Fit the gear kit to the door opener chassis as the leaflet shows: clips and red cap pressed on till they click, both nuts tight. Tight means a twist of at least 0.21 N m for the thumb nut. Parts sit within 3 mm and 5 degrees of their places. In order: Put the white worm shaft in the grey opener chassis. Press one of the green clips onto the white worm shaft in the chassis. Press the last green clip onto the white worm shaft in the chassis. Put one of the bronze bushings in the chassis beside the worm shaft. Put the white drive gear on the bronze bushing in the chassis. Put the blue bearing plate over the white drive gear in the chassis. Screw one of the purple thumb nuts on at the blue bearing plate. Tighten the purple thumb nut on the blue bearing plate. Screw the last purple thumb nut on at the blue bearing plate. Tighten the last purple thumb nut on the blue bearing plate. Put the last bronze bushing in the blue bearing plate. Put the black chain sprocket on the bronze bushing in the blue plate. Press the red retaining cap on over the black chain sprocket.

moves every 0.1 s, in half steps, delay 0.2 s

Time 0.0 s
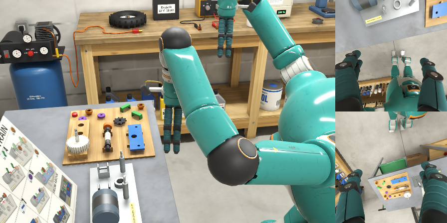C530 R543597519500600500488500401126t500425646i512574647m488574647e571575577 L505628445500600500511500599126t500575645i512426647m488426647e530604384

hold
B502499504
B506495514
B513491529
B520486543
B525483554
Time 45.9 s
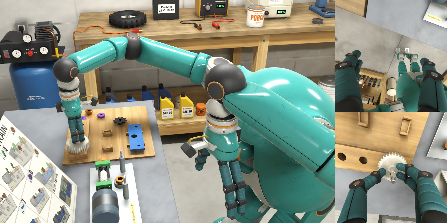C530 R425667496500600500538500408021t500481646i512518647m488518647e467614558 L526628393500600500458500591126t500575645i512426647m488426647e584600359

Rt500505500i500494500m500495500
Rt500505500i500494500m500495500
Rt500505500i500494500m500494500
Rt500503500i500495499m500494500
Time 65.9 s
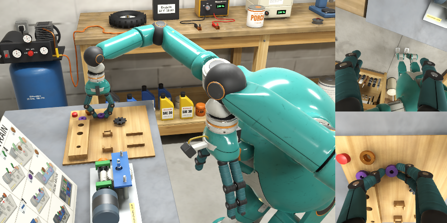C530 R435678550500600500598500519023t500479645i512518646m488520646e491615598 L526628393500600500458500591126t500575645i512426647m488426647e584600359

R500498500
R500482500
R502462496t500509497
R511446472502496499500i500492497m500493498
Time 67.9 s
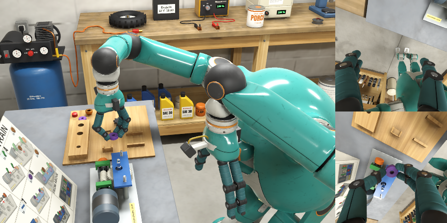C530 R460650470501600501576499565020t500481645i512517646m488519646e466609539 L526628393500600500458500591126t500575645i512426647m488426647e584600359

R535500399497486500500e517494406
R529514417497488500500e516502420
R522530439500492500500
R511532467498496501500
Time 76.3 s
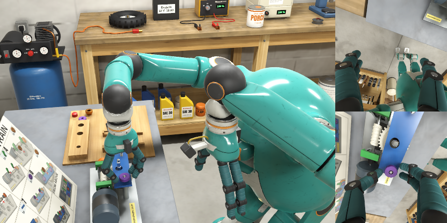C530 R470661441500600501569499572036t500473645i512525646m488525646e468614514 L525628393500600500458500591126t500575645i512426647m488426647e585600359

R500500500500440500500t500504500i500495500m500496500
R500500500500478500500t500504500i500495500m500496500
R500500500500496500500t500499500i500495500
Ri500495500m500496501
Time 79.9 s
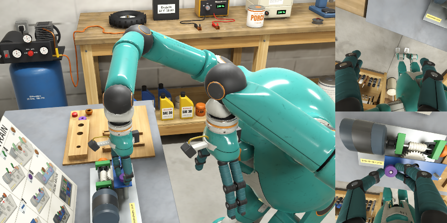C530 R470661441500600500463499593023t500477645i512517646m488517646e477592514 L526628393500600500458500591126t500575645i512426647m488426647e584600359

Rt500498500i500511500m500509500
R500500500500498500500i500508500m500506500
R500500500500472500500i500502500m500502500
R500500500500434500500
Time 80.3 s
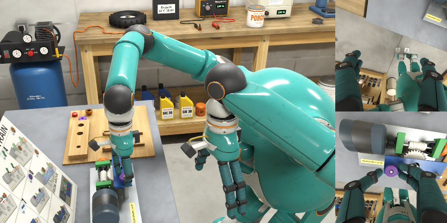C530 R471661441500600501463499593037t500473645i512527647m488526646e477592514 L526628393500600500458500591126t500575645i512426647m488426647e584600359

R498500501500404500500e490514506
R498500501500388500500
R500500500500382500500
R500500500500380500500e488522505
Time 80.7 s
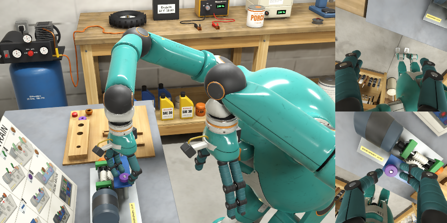C530 R470661441499600500415499553037t500473645i512527647m488526646e475596515 L526628393500600500458500591126t500575645i512426647m488426647e585600359

R500500500500380500500
R498500501500380500500e490520503
R500500500500378500500
R500500500500380500500e493516501
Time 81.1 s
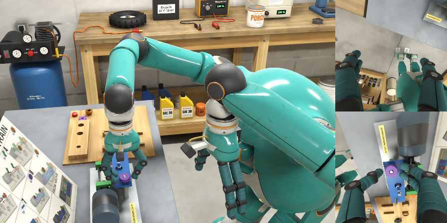C530 R471661441499600500402499478037t500473645i512526647m488526646e473599516 L526628393500600500458500591126t500575645i512426647m488426647e584600359

R500502500502380499500
R500500500500378500500
R500502500500378500500e493518498
R500500500500378500500
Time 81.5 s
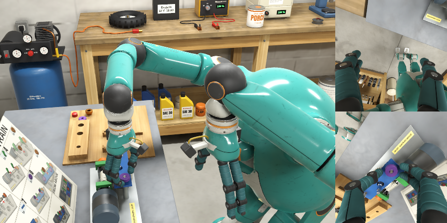C530 R470661441500600500456500410037t500473645i512526647m488526646e471603516 L526628393500600500458500591126t500575645i512426647m488426647e584600359

R500500500500380500500
R500502500500380500500e496516498
R500500500500378500500
R500498500501380502500
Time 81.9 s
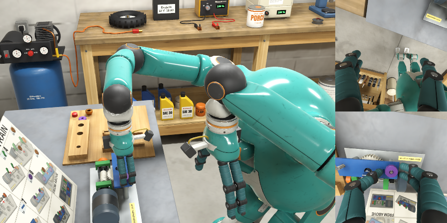C530 R471661441501600499542499409037t500473645i512526647m488526646e470608516 L526628393500600500458500591126t500575645i512426647m488426647e585600359

R500498500500380500500e497512497
R500502500500378500500
R500500500500378500500e497510497
R500502500500380500500
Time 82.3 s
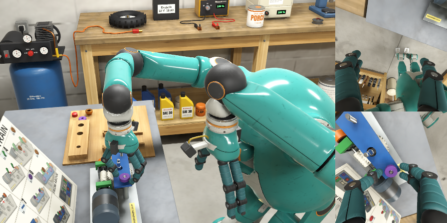C530 R470661441501600500597499477037t500473645i512526647m488526646e469611515 L526628393500600500458500591126t500575645i512426647m488426647e584600359

R500500500500380500500
R501502502500380500500i500498500m500499500e497512497
R502498499500388500500t500504500i500495500m500495500
R500500500500400500500
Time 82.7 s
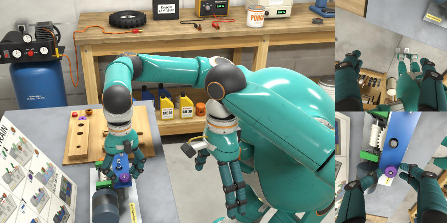C530 R470661441501600501579499561037t500473645i512526647m488526646e468614515 L526628393500600500458500591126t500575645i512426647m488426647e585600359

R500500500500432500500i500495500m500496500e500500500
R500500500500470500500t500504501i500495500m500496500
Ri500495500m500496500
Rt500501500i500495500m500496500
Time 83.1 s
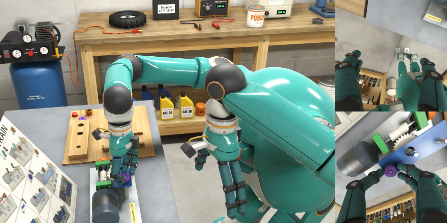C530 R470661441500600501529499596028t500477645i512521647m488521646e468616514 L525628393500600500458500591126t500575645i512426647m488426647e585600359

R500502500500502500500t500499500i500495500m500496500
R500502500500528500500i500499500m500496500
R500500500500566500500i500501500m500495500
R500500500500596500500t500507498i500496498m500497499
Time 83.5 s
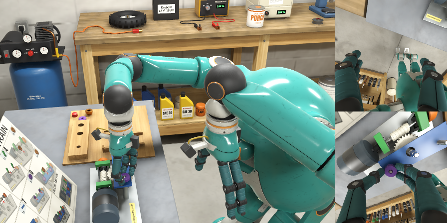C530 R471661441500600501531499595023t500477646i512517647m488517647e468615514 L526628393500600500458500591126t500575645i512426647m488426647e585599359

R500502500500610500500t500515495i500489497m500492497e501488502
R499502498500618500500t500517494i500487496m500490496
R500500500500620500500t500517493i500486495m500489495
R500500500500620500500t500518493i500485494m500487495e501488502
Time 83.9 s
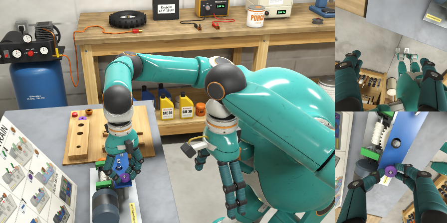C530 R471661441501600501591499541020t500479645i512516647m488515646e468613515 L526628393500600500458500591126t500575645i512426647m488426647e584600359

R500500500500622500500t500520491i500483493m500486494
R500500500500622500500e505482503
R500500500500622500500
R500498500500620500500
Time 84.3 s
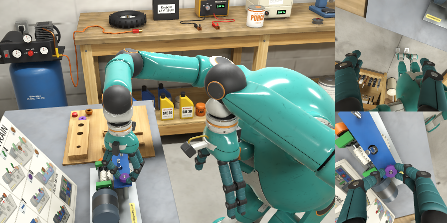C530 R471661441501600500594499465019t500479645i512515646m488515646e469612515 L526628393500600500458500591126t500575645i512426647m488426647e585599359

R501498502500620500500e505478503
R501498502500620500500
R501498502500620500500
R501498502500620500500e504486499
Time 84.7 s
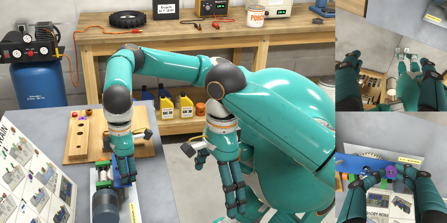C530 R471661441500600499531499405019t500480645i512516646m488515646e470608516 L525628393500600500458500591126t500575645i512426647m488426647e584600359

R501498502500620500500
R501498502500620500500e508478501
R501498502502620499500
R501498502502622499500e510478499
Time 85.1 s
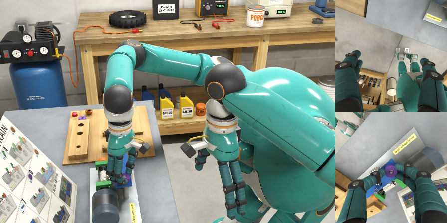C530 R470662441500600499446499416019t500480645i512516646m488515646e471605516 L525628393500600500458500591126t500575645i512426647m488426647e585600359

R501498502500622500500
R501498502500622500500e511476498
R501498502500620500500
R501498502500620500500
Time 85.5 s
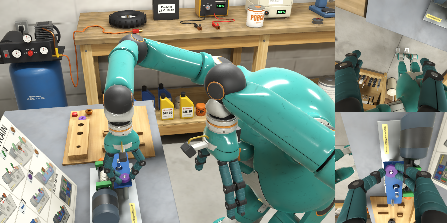C530 R470662441499600500400499491019t500480645i512516646m488515646e472600516 L525628393500600500458500591126t500575645i512426647m488426647e584600359

R501498502500620500500t500517493i500485494m500487495e513476497
R501498502500614500500t500508498i500493498m500494498
R501498502500602500500t500499500i500501500m500501500e515476495
R501498502500568500500t500499500i500502500m500502500
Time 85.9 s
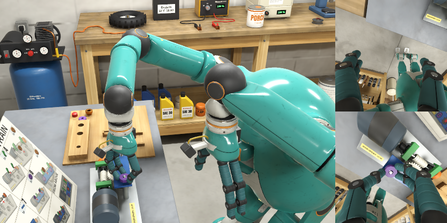C530 R470662441499600500430499571019t500479645i512516646m488515646e475596515 L525628393500600500458500591126t500575645i512426647m488426647e584600359

R502498499500528500500t500498499i500503500m500503500
Rt500497500i500504500m500504500
R500500500t500494500i500508500m500508500
R500500500500500500500t500496500
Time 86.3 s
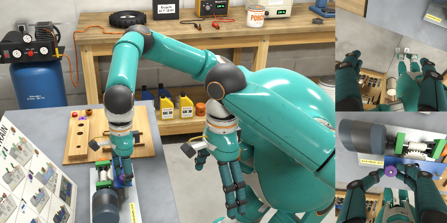C530 R470661441499600500463499593026t500476645i512520647m488519646e477592514 L526628393500600500458500591126t500575645i512426647m488426647e584600359

Rt500499500
R500500500500480500500
R501500502500442500500
R501502502500410500500e488518505
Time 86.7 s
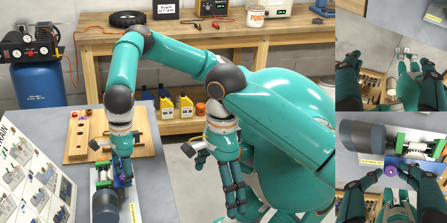C530 R471661441499600500459499591036t500473645i512526647m488525646e477593515 L526628393500600500458500591126t500575645i512426647m488426647e584600359

R500500500500392500500
R500500500500382500500e489520502
R500500500500378500500
R500502500502380499500
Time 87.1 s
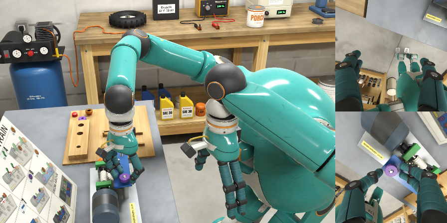C530 R471661441499600500412499548036t500473645i512526647m488525646e475596515 L526628393500600500458500591126t500575645i512426647m488426647e584600359

R499500498500380500500e490520501
R499500498500380500500
R500500500500380500500
R500502500500380500500e493518501
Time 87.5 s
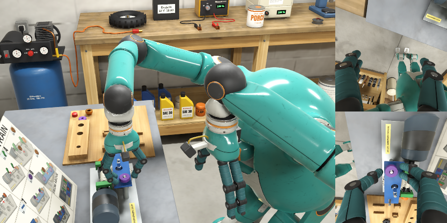C530 R470661441499600499408499461036t500473645i512526647m488525646e472601516 L525628393500600500458500591126t500575645i512426647m488426647e584600359

R500500500500380500500
R500500500500378500500
R500502500500378500500e495516497
R500500500500378500500
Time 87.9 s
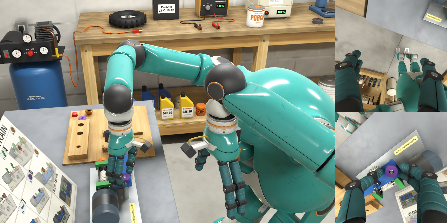C530 R471661441500600499473499404036t500473645i512526647m488525646e471605516 L526628393500600500458500591126t500575645i512426647m488426647e584600359

R500500500500380500500
R500502500500380500500e496516495
R499500498500378500500
R500498500500380500500e499508496
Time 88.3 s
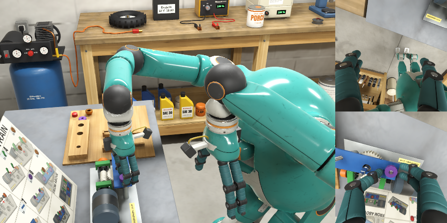C530 R471662441501600500558499419036t500473645i512526647m488525646e469609516 L526628393500600500458500591126t500575645i512426647m488426647e585600359

R500500500500380500500
R500500500498378501500
R500502500500378500500e497512497
R500500500500380500500
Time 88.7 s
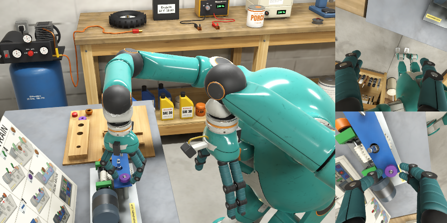C530 R470661441501600500600499506036t500473645i512526647m488525646e468613515 L526628393500600500458500591126t500575645i512426647m488426647e585600359

R502500499500380500500
R502500499500384500500t500504501i500494500m500496501e499510498
R499500498498396501500
R499500498498424501500t500504500m500495500
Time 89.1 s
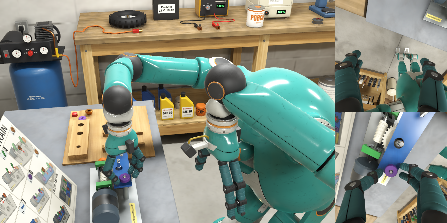C530 R471662441501600501567499574036t500473645i512526647m488525646e468615514 L526628393500600500458500591126t500575645i512426647m488426647e584600359

R500502500500462500500t500506500i500494500m500494500
Rt500506500i500494500m500494500
Rt500505500i500494500m500494500
Rt500502499i500498499m500498499
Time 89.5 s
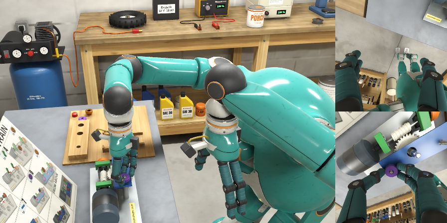C530 R470662441500600500528500596024t500479646i512520647m488519647e468616514 L526628393500600500458500591126t500575645i512426647m488426647e584600359

R500500500500522500500t500510496i500492497m500493497
R500500500500558500500t500518492i500486494m500487494e502492499
R500498500500590500500t500523490i500482493m500483494
R501498502500610500500m500484494e503482503
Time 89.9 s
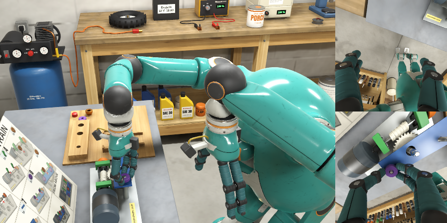C530 R470662440500600500546500589020t500481645i512518647m488517646e468616514 L525628393500600500458500591126t500575645i512426647m488426647e585600359

R501498502500618500500
R503498500500620500500m500485494
R503498500500620500500e502490499
R503498500500620500500
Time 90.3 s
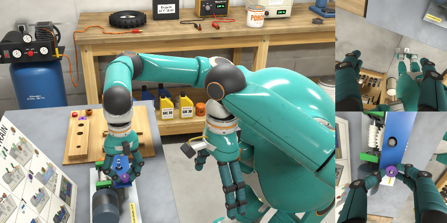C530 R470662441500600500594500535019t500481645i512517647m488516646e468613514 L525628393500600500458500591126t500575645i512426647m488426647e585600359

R503500500500620500500e505484503
R503500500500622500500
R503498497500622500500
R503498497499620498500e504484502
